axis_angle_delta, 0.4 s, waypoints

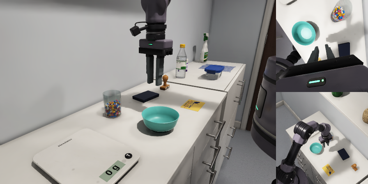R 486 144 131, 1 -1 -100, 99 -16 1, 28. Camera 182 671 306, 55 -77 -34, -82 -58 -1

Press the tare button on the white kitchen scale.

position: -3.0 7.7 1.0; rotation: 0.45 0.57 -0.69 0.8; gripper: 0.0
